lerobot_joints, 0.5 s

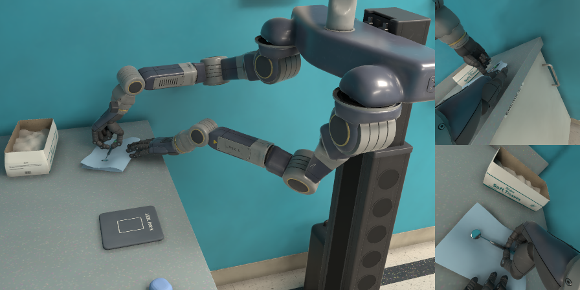R joints 66 71 -83 83 52 -73 42, 536 -401 889, -16 7 -98, 90 -41 -17, 0, tips 18 35 107, 19 55 108, 6 44 64, -10 43 57, -21 41 52. L joints -86 45 46 60 -33 -40 8, 398 -340 843, 17 -25 -95, -72 63 -29, 31, tips 56 -104 74, 26 -144 97, 4 -155 100, -18 -145 96, -39 -120 89. Torso joints 568. Camera 604 929 1584, -26 -85 -46, -96 29 1
{"right_j1.pos": 66.2, "right_j2.pos": 70.6, "right_j3.pos": -83.4, "right_j4.pos": 82.9, "right_j5.pos": 52.2, "right_j6.pos": -73.1, "right_j7.pos": 41.6, "right_grip.pos": 0, "right_thumb_x.pos": 17.6, "right_thumb_y.pos": 35.1, "right_thumb_z.pos": 107.0, "right_index_x.pos": 18.7, "right_index_y.pos": 54.7, "right_index_z.pos": 108.2, "right_middle_x.pos": 6.4, "right_middle_y.pos": 44.3, "right_middle_z.pos": 64.5, "right_ring_x.pos": -9.9, "right_ring_y.pos": 42.6, "right_ring_z.pos": 57.3, "right_little_x.pos": -21.3, "right_little_y.pos": 41.2, "right_little_z.pos": 52.4, "left_j1.pos": -86.0, "left_j2.pos": 45.1, "left_j3.pos": 45.9, "left_j4.pos": 60.1, "left_j5.pos": -33.3, "left_j6.pos": -39.9, "left_j7.pos": 7.9, "left_grip.pos": 32, "left_thumb_x.pos": 55.7, "left_thumb_y.pos": -103.7, "left_thumb_z.pos": 74.2, "left_index_x.pos": 26.4, "left_index_y.pos": -144.0, "left_index_z.pos": 96.6, "left_middle_x.pos": 4.3, "left_middle_y.pos": -155.0, "left_middle_z.pos": 99.5, "left_ring_x.pos": -17.7, "left_ring_y.pos": -145.0, "left_ring_z.pos": 96.4, "left_little_x.pos": -39.3, "left_little_y.pos": -119.5, "left_little_z.pos": 89.5, "t1.pos": 568.4}

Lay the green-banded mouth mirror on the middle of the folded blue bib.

{"right_j1.pos": 66.2, "right_j2.pos": 70.6, "right_j3.pos": -83.4, "right_j4.pos": 82.9, "right_j5.pos": 52.3, "right_j6.pos": -73.1, "right_j7.pos": 41.6, "right_grip.pos": 11, "right_thumb_x.pos": 17.4, "right_thumb_y.pos": 28.6, "right_thumb_z.pos": 106.9, "right_index_x.pos": 17.7, "right_index_y.pos": 65.0, "right_index_z.pos": 108.1, "right_middle_x.pos": 6.4, "right_middle_y.pos": 43.3, "right_middle_z.pos": 71.6, "right_ring_x.pos": -9.9, "right_ring_y.pos": 39.6, "right_ring_z.pos": 61.5, "right_little_x.pos": -21.5, "right_little_y.pos": 39.7, "right_little_z.pos": 55.5, "left_j1.pos": -85.7, "left_j2.pos": 45.4, "left_j3.pos": 46.1, "left_j4.pos": 59.4, "left_j5.pos": -33.2, "left_j6.pos": -40.8, "left_j7.pos": 7.8, "left_grip.pos": 29, "left_thumb_x.pos": 55.7, "left_thumb_y.pos": -103.7, "left_thumb_z.pos": 74.2, "left_index_x.pos": 26.3, "left_index_y.pos": -144.0, "left_index_z.pos": 96.7, "left_middle_x.pos": 4.3, "left_middle_y.pos": -148.1, "left_middle_z.pos": 107.7, "left_ring_x.pos": -17.8, "left_ring_y.pos": -142.8, "left_ring_z.pos": 99.1, "left_little_x.pos": -39.6, "left_little_y.pos": -122.9, "left_little_z.pos": 84.9, "t1.pos": 568.4}
